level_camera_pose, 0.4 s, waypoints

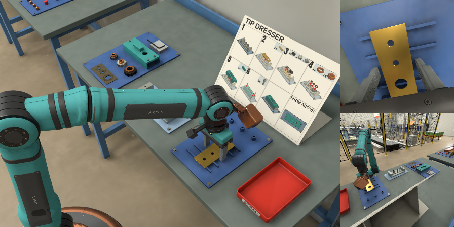R 81 987 763, 0 100 0, -63 0 78, 67. Camera 1018, -5 72 69, 100 7 0
R520747441500600500437500578067

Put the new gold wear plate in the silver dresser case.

R520747441500600500437500578043
